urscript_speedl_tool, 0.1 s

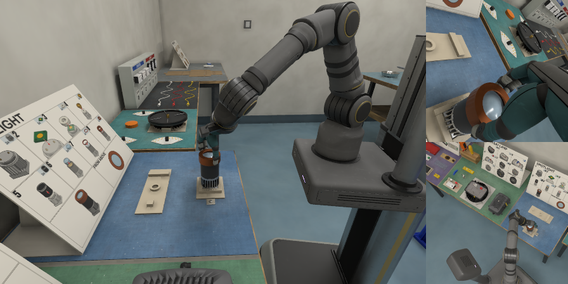R -12 323 549, 0 100 0, -49 0 87, 54, tips 13 6 105, 18 72 105, 3 72 105. Base. Camera 1256, 0 45 89, 100 0 0

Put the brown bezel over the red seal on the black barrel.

speedl(in_tool([0.000, 0.000, 0.000, 0.03, 0.02, 1.95]), a=5)
rq_move(133)
set_thumb([0.000, 0.000, 0.000])
set_index([0.000, 0.000, 0.000])
set_middle([0.000, 0.000, 0.000])
set_base([0.000, 0.000, 0.00])
